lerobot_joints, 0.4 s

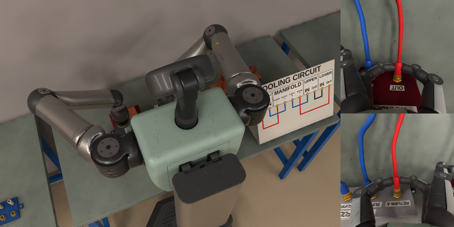R joints 90 12 -123 112 -59 -12 96, 380 -42 31, 1 0 -100, 0 100 0, 8, tips 0 -16 128, 23 89 140, 0 10 130, -23 88 140. L joints 89 34 -124 119 -59 -17 81, 386 163 30, 1 0 -100, 0 100 0, 8, tips 0 16 128, 23 -98 133, 0 -10 129, -23 -98 133. Torso joints 851. Base. Camera -386 194 1372, 52 -17 -84, -37 -93 -4
{"right_j1.pos": 89.7, "right_j2.pos": 11.9, "right_j3.pos": -122.6, "right_j4.pos": 111.6, "right_j5.pos": -59.2, "right_j6.pos": -12.4, "right_j7.pos": 96.5, "right_grip.pos": 6, "right_thumb_x.pos": 0.0, "right_thumb_y.pos": -15.7, "right_thumb_z.pos": 128.0, "right_index_x.pos": 23.0, "right_index_y.pos": 89.0, "right_index_z.pos": 140.1, "right_middle_x.pos": 0.0, "right_middle_y.pos": 10.0, "right_middle_z.pos": 129.6, "right_ring_x.pos": -23.0, "right_ring_y.pos": 88.4, "right_ring_z.pos": 140.4, "left_j1.pos": 89.4, "left_j2.pos": 33.5, "left_j3.pos": -124.1, "left_j4.pos": 118.8, "left_j5.pos": -59.0, "left_j6.pos": -16.9, "left_j7.pos": 80.9, "left_grip.pos": 6, "left_thumb_x.pos": 0.0, "left_thumb_y.pos": 15.7, "left_thumb_z.pos": 127.8, "left_index_x.pos": 23.0, "left_index_y.pos": -98.0, "left_index_z.pos": 133.2, "left_middle_x.pos": 0.0, "left_middle_y.pos": -10.0, "left_middle_z.pos": 129.3, "left_ring_x.pos": -23.0, "left_ring_y.pos": -97.7, "left_ring_z.pos": 133.3, "t1.pos": 851.3, "forward.pos": 0.0, "left.pos": 0.0, "turn_left.pos": 0.0}

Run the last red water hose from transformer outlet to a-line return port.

{"right_j1.pos": 89.8, "right_j2.pos": 12.0, "right_j3.pos": -122.4, "right_j4.pos": 109.8, "right_j5.pos": -59.0, "right_j6.pos": -11.5, "right_j7.pos": 94.9, "right_grip.pos": 0, "right_thumb_x.pos": 0.0, "right_thumb_y.pos": -2.6, "right_thumb_z.pos": 121.0, "right_index_x.pos": 23.0, "right_index_y.pos": 88.8, "right_index_z.pos": 140.3, "right_middle_x.pos": 0.0, "right_middle_y.pos": -9.2, "right_middle_z.pos": 118.0, "right_ring_x.pos": -23.0, "right_ring_y.pos": 88.8, "right_ring_z.pos": 140.0, "left_j1.pos": 89.3, "left_j2.pos": 33.5, "left_j3.pos": -124.2, "left_j4.pos": 118.9, "left_j5.pos": -58.9, "left_j6.pos": -17.1, "left_j7.pos": 81.0, "left_grip.pos": 0, "left_thumb_x.pos": 0.0, "left_thumb_y.pos": 3.4, "left_thumb_z.pos": 120.8, "left_index_x.pos": 23.0, "left_index_y.pos": -98.6, "left_index_z.pos": 133.2, "left_middle_x.pos": 0.0, "left_middle_y.pos": 9.0, "left_middle_z.pos": 117.0, "left_ring_x.pos": -23.0, "left_ring_y.pos": -97.9, "left_ring_z.pos": 133.1, "t1.pos": 851.3, "forward.pos": 0.1, "left.pos": 0.0, "turn_left.pos": 0.0}
